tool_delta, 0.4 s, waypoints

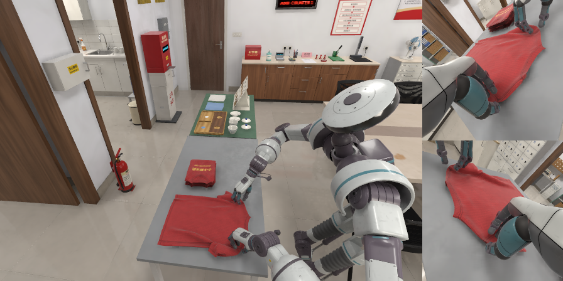R 160 1044 911, -5 100 -3, -86 -5 -51, 21, tips 21 37 153, 30 79 155, 6 79 155. L 120 1039 608, -6 100 6, 70 9 -71, 22, tips 21 -37 153, 30 -79 155, 6 -79 154. Base. Camera 1075, -1 55 83, 100 2 0

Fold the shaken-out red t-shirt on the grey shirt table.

R499502463500500500508t500497500i500504500m500504500 L499497463500500500508t500504500i500496500m500496500 B500500500
